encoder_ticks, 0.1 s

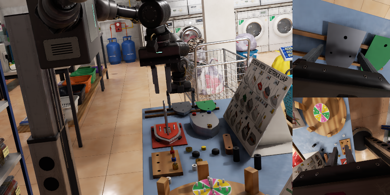R joints 124 65 -123 136 -79 8 67, 360 -401 326, 0 0 -100, -100 0 0, 22. L joints 76 37 -124 90 -48 -11 52, 468 324 29, 0 0 -100, 100 -1 0, 108. Torso joints 880. Base. Camera 329 -1345 582, -2 96 -28, 99 -2 -12
3458,2792,643,3597,1152,2139,2815,22,2916,2469,637,3070,1506,1927,2635,108,880,0,0,2048

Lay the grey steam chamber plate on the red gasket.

3457,2792,643,3597,1152,2139,2814,22,2916,2469,636,3070,1506,1928,2634,82,880,0,0,2048
